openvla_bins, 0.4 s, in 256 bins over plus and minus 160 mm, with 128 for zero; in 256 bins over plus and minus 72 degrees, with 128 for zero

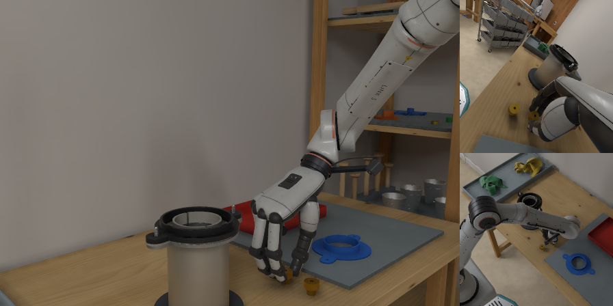R 106 220 874, -3 99 15, -85 6 -52, 18, tips 20 46 177, 34 85 178, 8 86 178, -14 61 79, -32 60 72. Base. Camera 404, 0 -98 -18

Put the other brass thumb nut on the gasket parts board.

128 128 128 128 128 129 45 128 120 129 128 133 129 128 133 129 128 128 128 128 128 128 128 128 128
